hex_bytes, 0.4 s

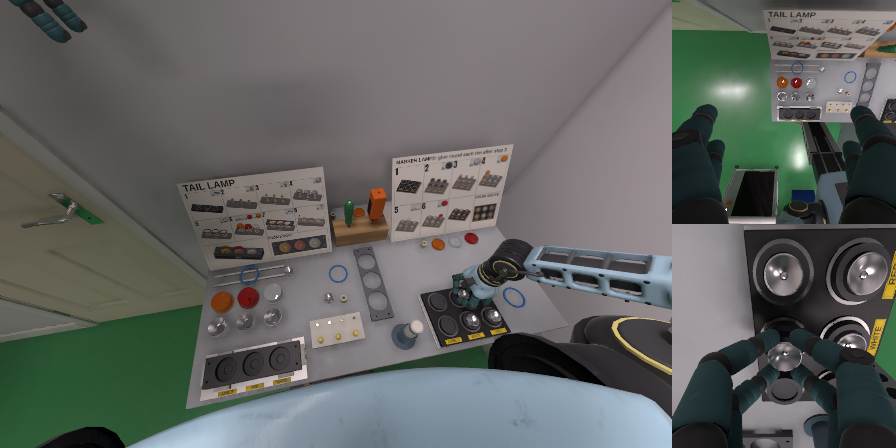R 374 650 218, 0 100 0, 17 0 -98, 7, tips 19 -11 130, 19 13 131, -19 14 130, -19 -12 131. L -360 67 304, 0 100 0, 98 0 18, 112, tips 19 66 131, 19 -66 131, -19 -66 131, -19 66 131. Base. Head -10 54. Camera 713, 0 81 59, 100 0 0

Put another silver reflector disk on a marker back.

8097F6875800800800FFF8008008008008008008008008008008008007FB7FF7FE800800800000800800800800800800800800800800800800800800800800800
